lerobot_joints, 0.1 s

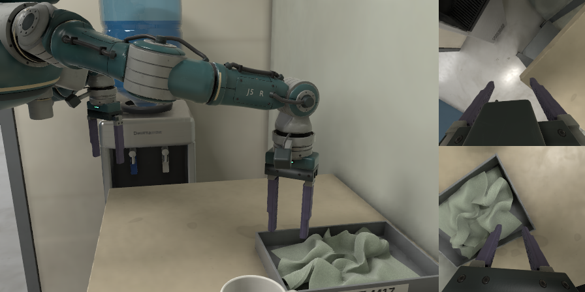R joints -30 79 22 60 85 -78 -44, 185 -577 59, -1 0 -100, -18 98 0, 45. L joints 47 -4 -68 100 47 -115 85, 237 -47 76, 0 0 -100, 0 -100 0, 80. Torso joints 640. Camera -412 -857 409, 78 55 -30, 58 -81 0
{"right_j1.pos": -29.9, "right_j2.pos": 78.5, "right_j3.pos": 22.2, "right_j4.pos": 60.5, "right_j5.pos": 85.2, "right_j6.pos": -78.5, "right_j7.pos": -44.3, "right_grip.pos": 56, "left_j1.pos": 47.2, "left_j2.pos": -3.9, "left_j3.pos": -68.3, "left_j4.pos": 99.9, "left_j5.pos": 47.3, "left_j6.pos": -115.2, "left_j7.pos": 85.3, "left_grip.pos": 100, "t1.pos": 640.0}

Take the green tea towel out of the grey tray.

{"right_j1.pos": -25.4, "right_j2.pos": 78.4, "right_j3.pos": 14.8, "right_j4.pos": 59.3, "right_j5.pos": 86.4, "right_j6.pos": -75.1, "right_j7.pos": -46.9, "right_grip.pos": 56, "left_j1.pos": 47.2, "left_j2.pos": -3.9, "left_j3.pos": -68.3, "left_j4.pos": 100.0, "left_j5.pos": 47.3, "left_j6.pos": -115.2, "left_j7.pos": 85.2, "left_grip.pos": 100, "t1.pos": 640.0}
